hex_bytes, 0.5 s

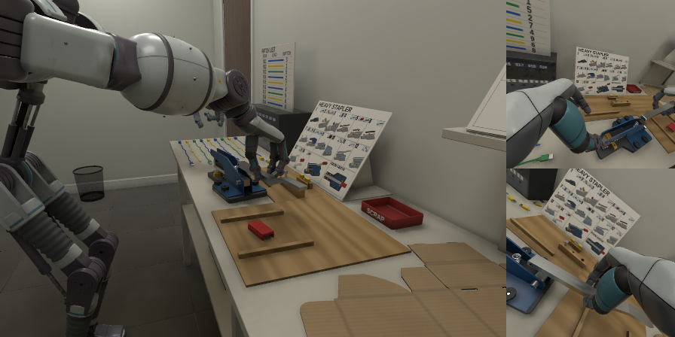R 33 270 828, 0 100 -1, 88 0 47, 17, tips 21 38 153, 29 75 155, 6 77 154. L -163 194 1214, 21 71 -67, -95 0 -30, 34, tips 21 -20 153, 21 -95 154, 9 -55 93. Camera 385, 0 30 96, 100 0 0

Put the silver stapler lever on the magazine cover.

8678067F2800800800F9E800800800800800800800800800800800800800800800B5B800800800800800800800800800
